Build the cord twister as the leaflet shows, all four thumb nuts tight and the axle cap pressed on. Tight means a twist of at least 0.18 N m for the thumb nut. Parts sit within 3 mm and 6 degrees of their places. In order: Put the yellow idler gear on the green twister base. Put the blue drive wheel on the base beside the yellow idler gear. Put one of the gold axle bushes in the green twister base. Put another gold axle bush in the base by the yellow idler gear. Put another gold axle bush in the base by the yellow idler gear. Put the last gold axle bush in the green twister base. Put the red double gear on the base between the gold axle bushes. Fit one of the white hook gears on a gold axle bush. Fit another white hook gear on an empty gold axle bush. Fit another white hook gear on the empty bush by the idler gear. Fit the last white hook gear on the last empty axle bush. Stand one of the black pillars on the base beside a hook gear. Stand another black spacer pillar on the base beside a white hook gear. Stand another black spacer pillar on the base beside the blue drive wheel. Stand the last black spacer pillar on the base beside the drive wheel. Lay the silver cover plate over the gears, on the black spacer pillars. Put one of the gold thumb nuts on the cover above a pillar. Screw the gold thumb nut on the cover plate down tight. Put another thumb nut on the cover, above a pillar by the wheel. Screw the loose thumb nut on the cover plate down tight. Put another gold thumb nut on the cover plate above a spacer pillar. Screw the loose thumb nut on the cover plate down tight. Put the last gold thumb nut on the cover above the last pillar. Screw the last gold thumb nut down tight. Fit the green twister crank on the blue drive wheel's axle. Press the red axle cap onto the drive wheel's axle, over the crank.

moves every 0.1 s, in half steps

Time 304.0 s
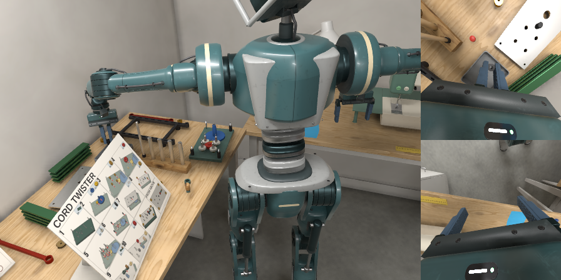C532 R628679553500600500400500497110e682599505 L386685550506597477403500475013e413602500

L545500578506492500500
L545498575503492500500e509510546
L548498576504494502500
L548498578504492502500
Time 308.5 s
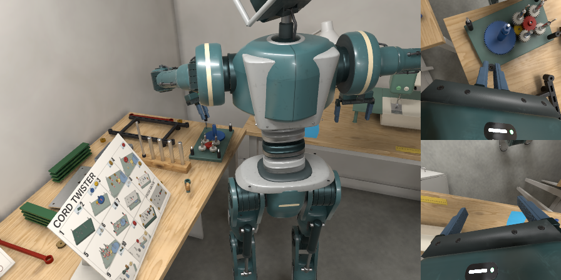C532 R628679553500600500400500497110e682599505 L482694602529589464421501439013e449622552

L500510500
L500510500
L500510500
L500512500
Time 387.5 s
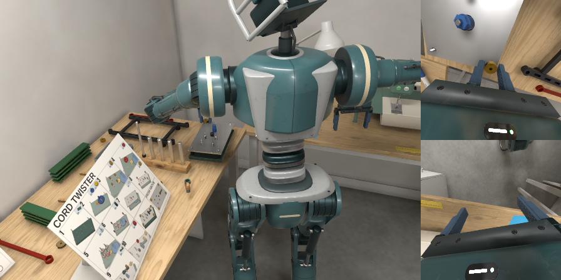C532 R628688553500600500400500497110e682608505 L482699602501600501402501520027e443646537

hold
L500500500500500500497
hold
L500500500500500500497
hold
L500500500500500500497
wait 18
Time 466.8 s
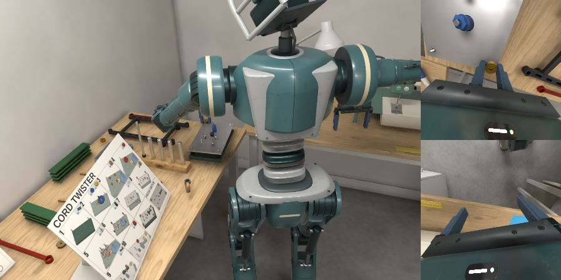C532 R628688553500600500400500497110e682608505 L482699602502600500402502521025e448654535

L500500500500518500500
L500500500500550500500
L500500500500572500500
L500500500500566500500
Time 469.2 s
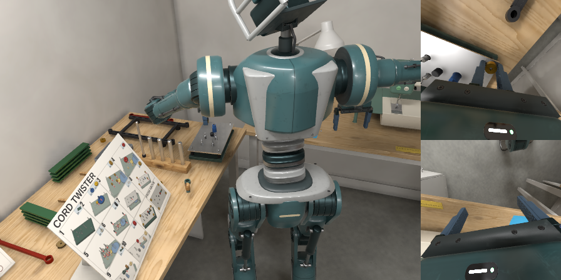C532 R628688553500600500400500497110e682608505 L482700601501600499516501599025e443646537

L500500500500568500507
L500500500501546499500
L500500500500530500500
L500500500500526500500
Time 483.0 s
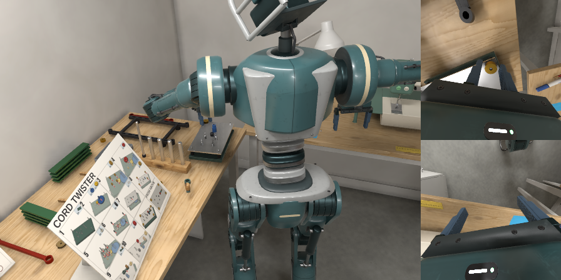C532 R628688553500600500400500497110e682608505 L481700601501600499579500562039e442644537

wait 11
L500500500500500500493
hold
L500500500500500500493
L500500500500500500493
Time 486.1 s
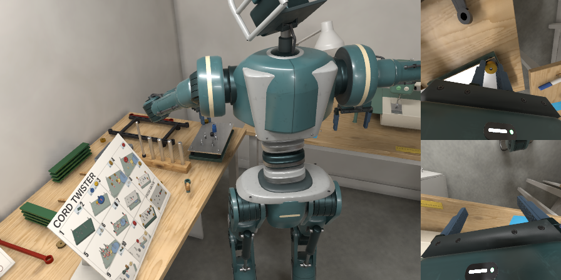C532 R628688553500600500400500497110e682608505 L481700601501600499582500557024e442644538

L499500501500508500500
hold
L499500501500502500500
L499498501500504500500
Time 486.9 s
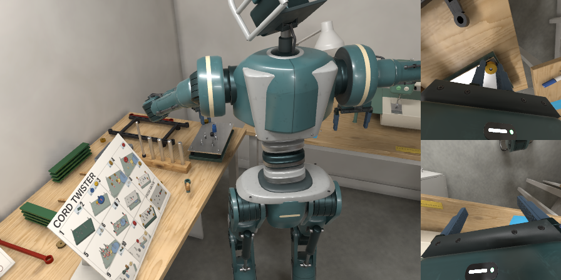C532 R628688553500600500400500497110e682608505 L481700601501600499586500551024e441644537

L500498500500508500500
L500498500500508500500
L500498500500510500500
L499498499500510500500
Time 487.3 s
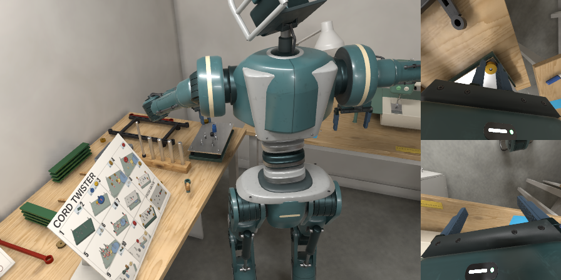C532 R628688553500600500400500497110e682608505 L481700601501600499589500545023e441643538

L499498499500508500500
L499500499500508500492
L499500499500510500500
L500500500500510500500
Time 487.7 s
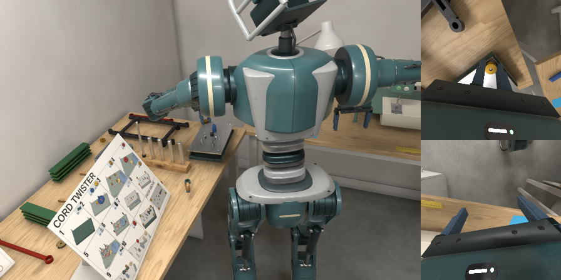C532 R628688553500600500400500497110e682608505 L481700601501600499592500539023e441643538

L500500500500500500500
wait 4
L500500500500500500500
L500500500500502500500
L500500500500504500500
L500500500500506500500
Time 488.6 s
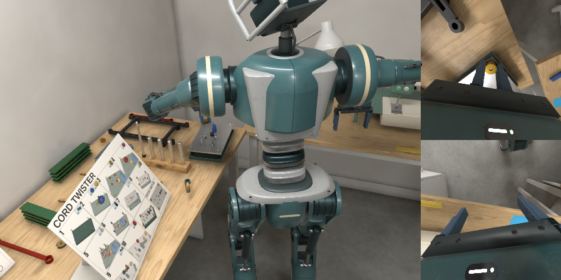C532 R628688553500600500400500497110e682608505 L481700601501600499592500539023e441643538

hold
hold
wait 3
L500500500500502500515
L500500500500502500511
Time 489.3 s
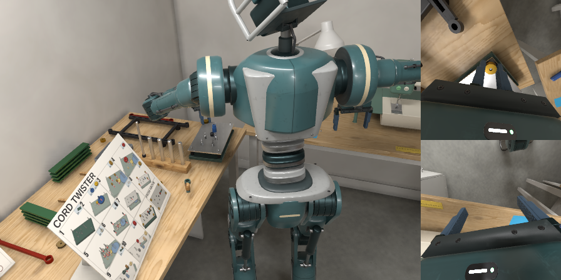C532 R628688553500600500400500497110e682608505 L481700601500600499593500538025e441643538

hold
hold
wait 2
L500498500
L499494499
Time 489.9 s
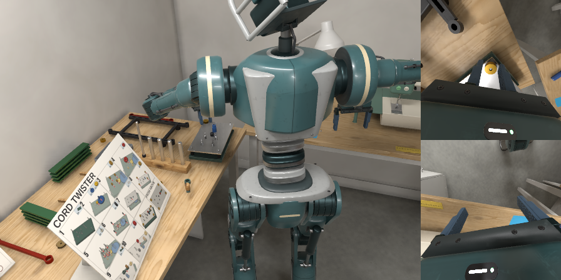C532 R628688553500600500400500497110e682608505 L481699601500600499593500537034e441643538

L500486500
L500478500
L500472500
L500470500
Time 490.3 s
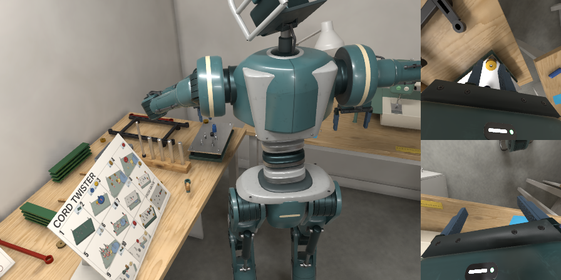C532 R628688553500600500400500497110e682608505 L481695601500600499593500537034e440641538

L503476500
L501484499499500501500
L499490499
hold
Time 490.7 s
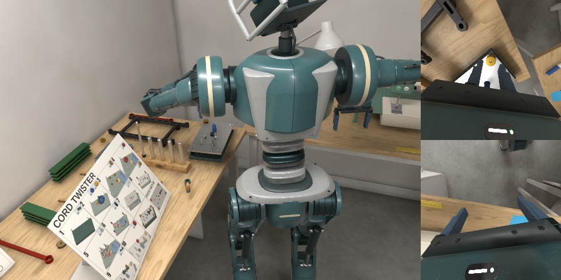C532 R628688553500600500400500497110e682608505 L481691601500600498593501537034e440640539

hold
hold
Le497490503
Le488472508
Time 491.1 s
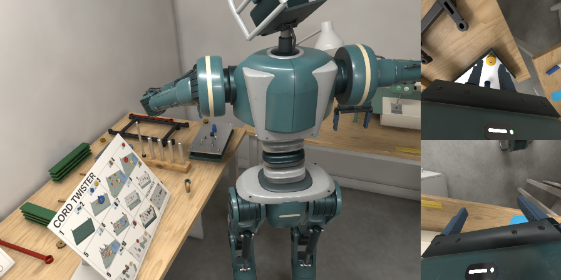C532 R628688553500600500400500497110e682608505 L481691601500600498593501537034e440639539

Le485460511
L500500500e485458511
Le488456511
Le491458511
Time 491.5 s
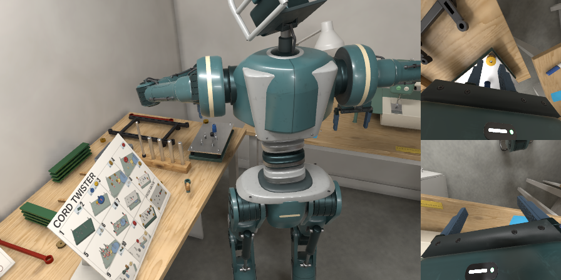C532 R628688553500600500400500497110e682608505 L481691601500600498593501537034e437630542

Le494458511
Le494458511
Le497458511
Le498464510
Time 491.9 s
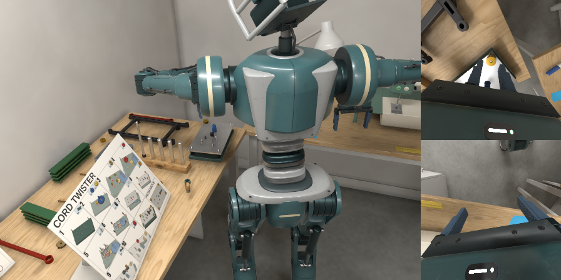C532 R628688553500600500400500497110e682608506 L481691601500600499593501537034e435621544

hold
hold
hold
hold
L496500501500496500500
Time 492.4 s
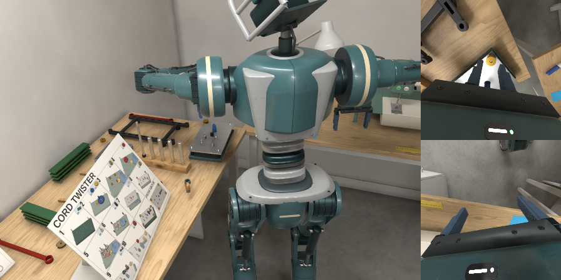C532 R628688553500600500400500497110e682608505 L481691601500600498593501537034e435619545

L490498501500492500500
L484498501500488500500
L479498501499482499500
L472498502497474500500
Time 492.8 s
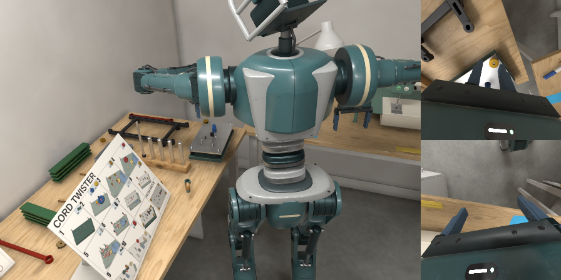C532 R628688553500600500400500497110e682608505 L478690601501600498589500546034e434618543

L466498501497470500500
L460498501499468499500
L457498501497466497500
L459498503497464497500
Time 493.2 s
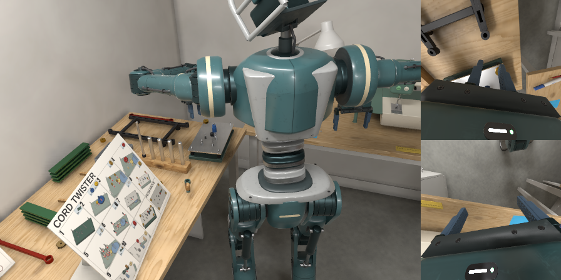C532 R628688553500600500400500497110e682608505 L469690602502600496575501566034e431618540

L460496501499464499500
L460494501499464499500
L460496501497464497500e488490487
L457496501497464497500
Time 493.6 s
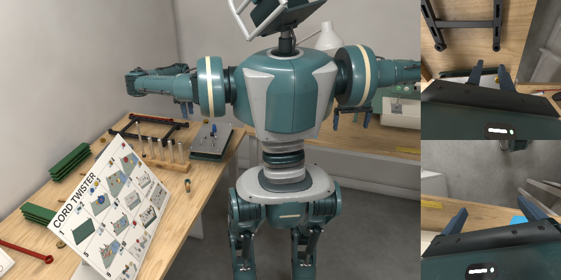C532 R628688553500600500400500497110e682609505 L461689602505600496554501584034e429617537

L459494503499466499500
L460494501499466499500
L462496500500464497500
L459498500500464497500
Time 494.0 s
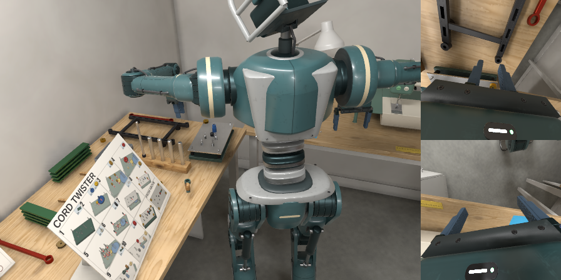C532 R628688553500600500400500497110e682609505 L452688602508600497529500596034e426616534

L456498500499464496500
L457498501499466496500
L460498501500466497500
L460496501500464497500
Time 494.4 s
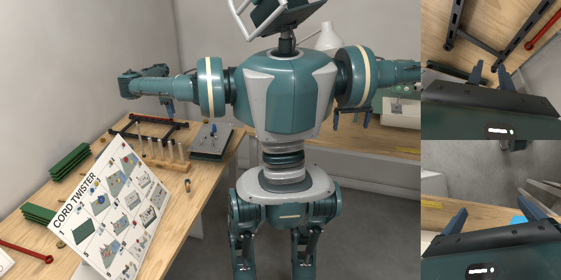C532 R628688553500600500400500497110e682609505 L443688602512599499502501600034e424616531

L459496503500464497500
L457496504500464497500
L459496503500466497500
L459496503500466497500e496492493
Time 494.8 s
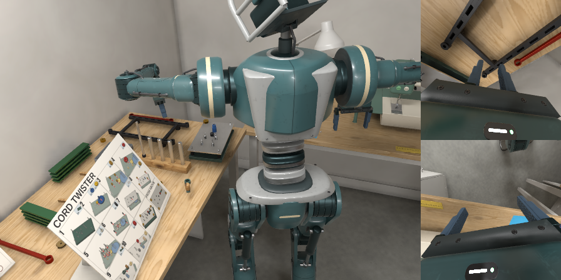C532 R628688553500600500400500497110e682609505 L433687603514599503475501597034e423616528

L460496504501466499500
L459496503501464499500
L457498501500464497500
L457496504501464499500
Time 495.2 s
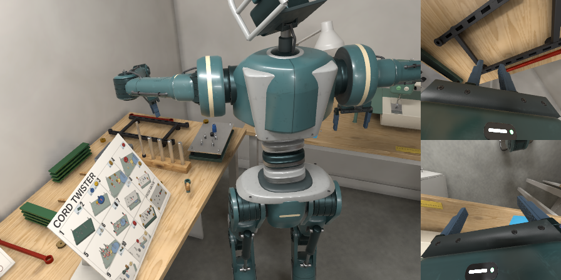C532 R628688553500600500400500497110e682608506 L424686603514599507450501586034e422615527

L459496503503464497500
L457496501503466497500
L457498501503466497500
L458500498504466496500
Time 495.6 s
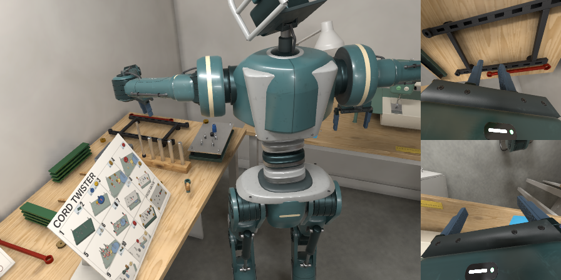C532 R628688553500600500400500497110e682608505 L415685604514598513428501569034e421615525

L458504495504466496500
L458506495506464497500
L456506494507464496500
L455506492507466496500
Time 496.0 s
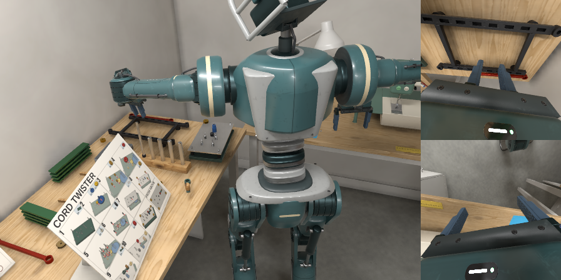C532 R628688553500600500400500497110e682608505 L406686603512597521412501548034e420616522

L456508494507466496500
L456508491509466498500
L455508490507466499500
L455506492507466499500
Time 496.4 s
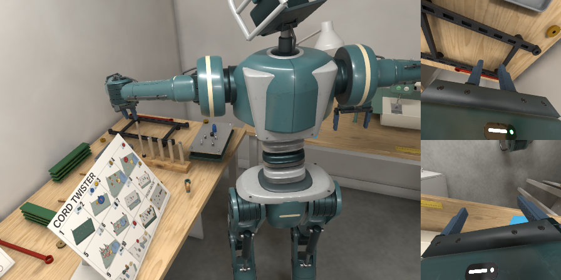C532 R628688553500600500400500497110e682608505 L396688601508595529403501523034e418616518

L455508492510466499500e493494487
L456508491510464499500
L456506491508464500500
L454508491507466502500
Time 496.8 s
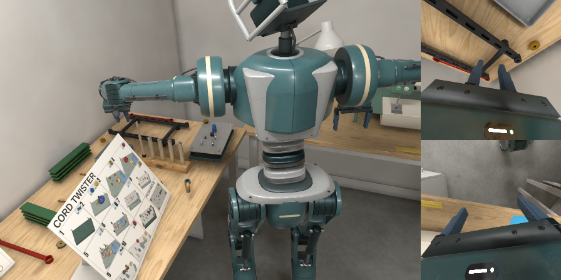C532 R628688553500600500400500497110e682608505 L386689600500593536400501496034e417616516

L454510491507466502500
L454508491508466500500
L454506491507466502500
L455506492508466503500
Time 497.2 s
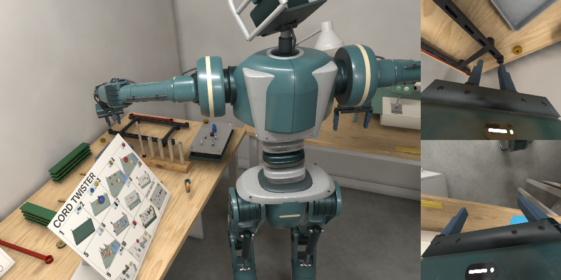C532 R628688553500600500400500497110e682608505 L376691598489591540405501470034e417617515

L455506492508466503500
L454508491507466505500
L455510490507466505500
L458520490507466505500
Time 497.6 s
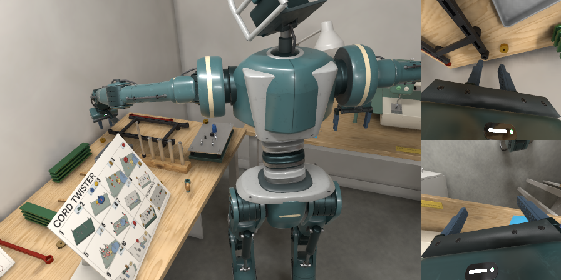C532 R628688553500600500400500497110e682608505 L366693596476588541416501446034e418618516

L461530490504470504500
L472538493503480503500
L485538495503490503500
L496530498
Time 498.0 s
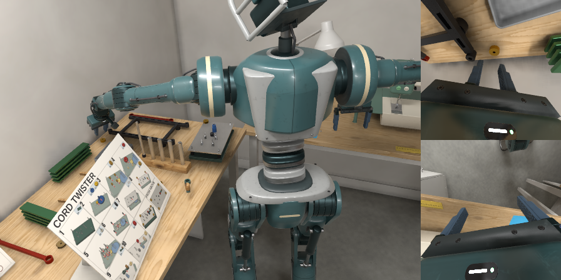C532 R628688553500600500400500497110e682608505 L359701594467586538425501433034e420623520

L500520500
L500510500
hold
hold
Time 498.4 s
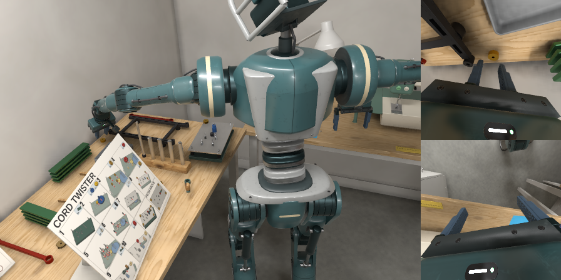C532 R628688553500600500400500497110e682608505 L359703594467586539425501433034e422625521

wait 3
L499502501
L499506501
L500510500
L500512497
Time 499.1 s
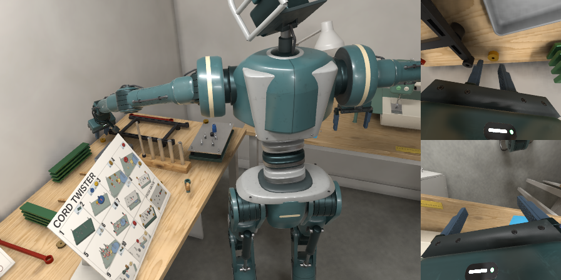C532 R628688553500600500400500497110e682608505 L359704594467586539425501433034e422626522

L501512499
L500512500
L500512500
L500510500
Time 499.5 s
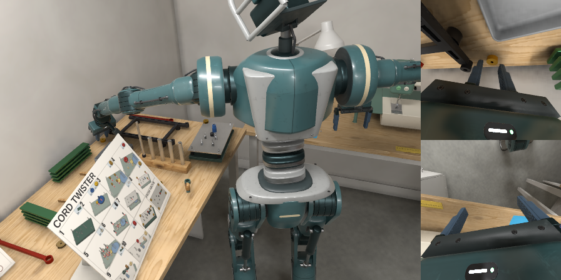C532 R628688553500600500400500497110e682608505 L359707594467586539425501433034e424628524

L500510500497500500500
L499512499
L500512500
L500508500
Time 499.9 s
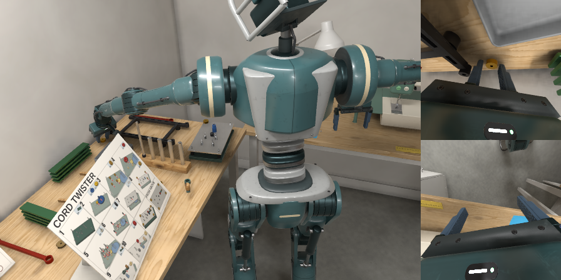C532 R628688553500600500400500497110e682608505 L359710594467587538425500433034e426631526

L500504500
hold
L500500500
hold
hold
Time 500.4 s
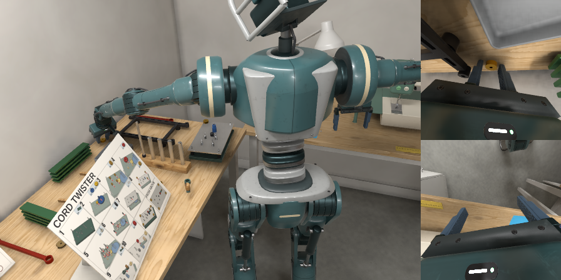C532 R628688553500600500400500497110e682608505 L359710594467587538425500433034e426631527

L500500500500500500496
hold
L500500500500500500496
hold
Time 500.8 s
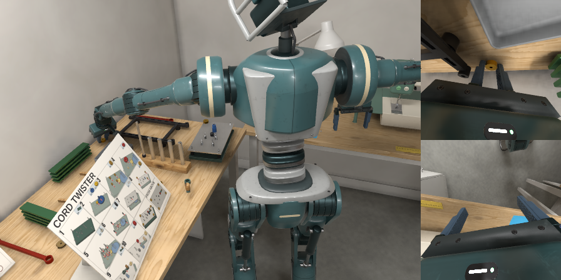C532 R628688553500600500400500497110e682608505 L359710594467587538425500433026e426631527

L500500500500500500496
hold
hold
hold
L500500500500500500496
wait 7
L500494500
L499484501
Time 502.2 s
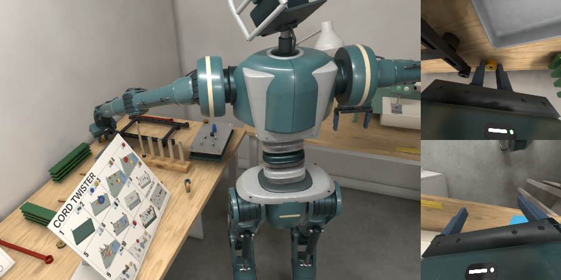C532 R628688553500600500400500497110e682608505 L359710594467587538426500433024e426631526

L499470501
L501458501
L503446500e472450469
L508440500e473448468
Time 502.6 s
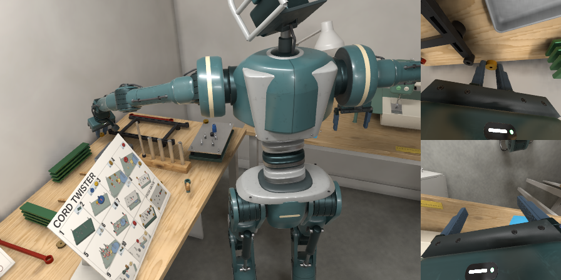C532 R628688553500600500400500497110e682608505 L359701595467586538425500433024e421623521

L529444505
L552454512501502499500
L565468514500504500500
L570480517500504500500
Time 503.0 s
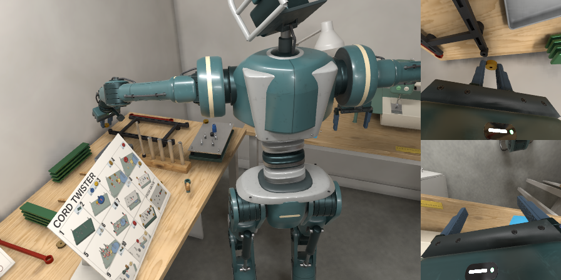C532 R628688553500600500400500497110e682608505 L369691596467586538425500434024e416615513

L573486517500504500500
L572488516500504500500
L573488517501506499500
L573488517
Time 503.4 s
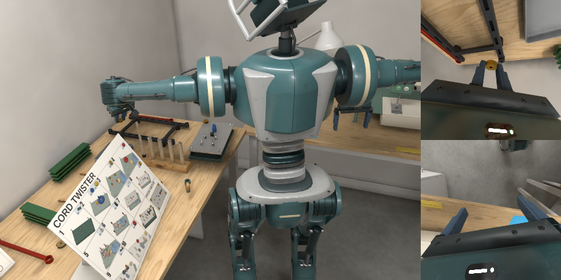C532 R628688553500600500400500497110e682608505 L385688600468586540422501437024e415613510

L574486519499504499500
L576484520
L576486517500504500500
L574488516500504500500e504494513
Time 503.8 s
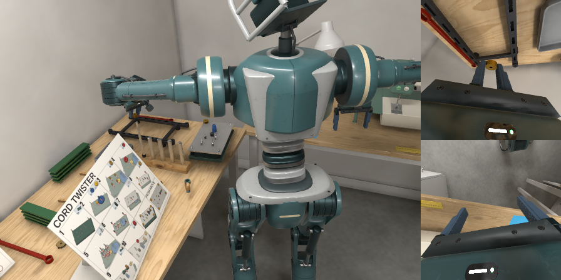C532 R628688553500600500400500497110e682608505 L402684604470586540421501439024e416612511

L573488517500504500500e505494517
L576488517500506500500
L574490513500506500500
L577488510500506500500
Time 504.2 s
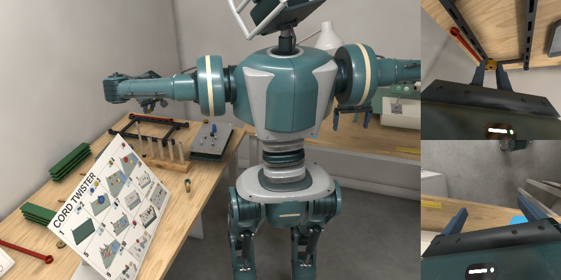C532 R628688553500600500400500497110e682608506 L418682607471586542419501442024e417612515

L578492502499506499500
L578496496499506499500
L578500491500508500500
L577500489500508500500e505500514
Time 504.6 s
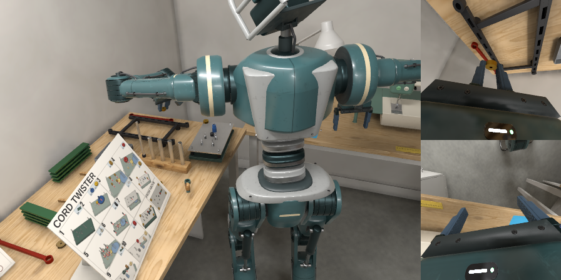C532 R628688553500600500400500497110e682608506 L436681607473586543416500446024e418613519

L577500489500508500500e508500520
L574500489500508500500e509502522
L573500487500508500500
L571498489500508500500
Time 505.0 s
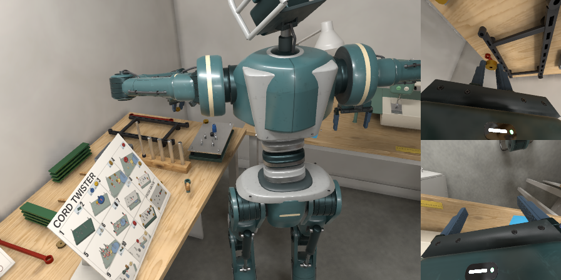C532 R628688553500600500400500497110e682608506 L452681604476586544413501451024e420614523

L577500489499508499500
L577502489499508499500
L577502489500508500500
L578500488500508500500e524508541
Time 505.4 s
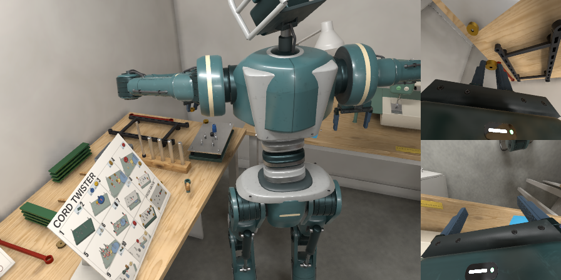C532 R628688553500600500400500497110e682608506 L469681601479586546410501457024e424617530

L578498488500508500500e528506542
L575498490500508500500e529510541
L577500492500508500500e534512542
L577500489500508500500e536514543
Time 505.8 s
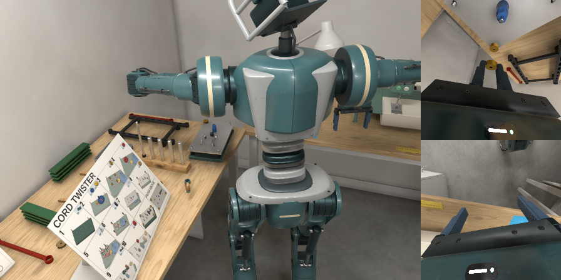C532 R628688553500600500400500497110e682608505 L486681599481586547407501462024e431619540

L576498488500508500500e539512540
L570500487500508500500e539512537
L567504487500506500500e541512536
L558510490500506500500e540514531
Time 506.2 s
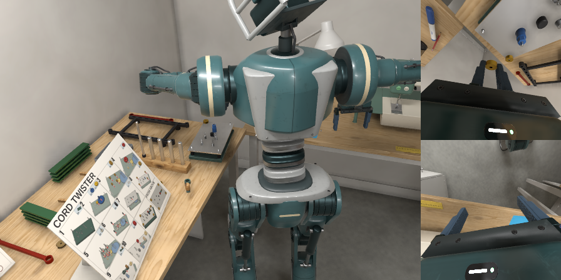C532 R628688553500600500400500497110e682608506 L502681596484586548405500468024e440622548

L546520493
L531530496499504499500
L517534498
L504534499
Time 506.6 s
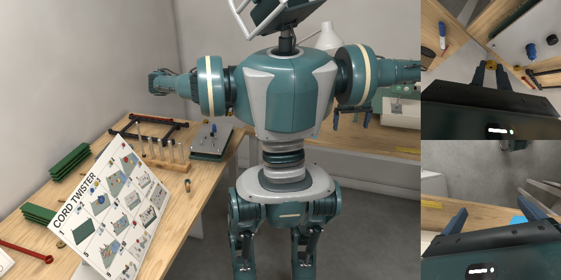C532 R628688553500600500400500497110e682608506 L510687595486587548404501470024e446626552

L500528500
L500522500
L500518500
L500512500
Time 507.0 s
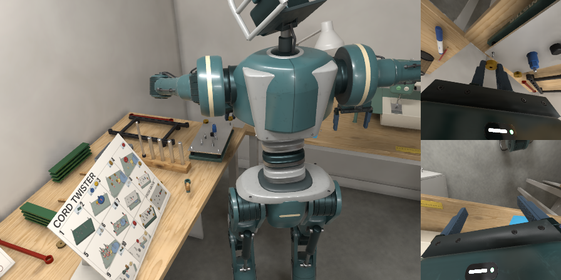C532 R628688553500600500400500497110e682608506 L510692595486587548405501470024e446628551

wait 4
L500500500
hold
hold
L500502500
L500504500
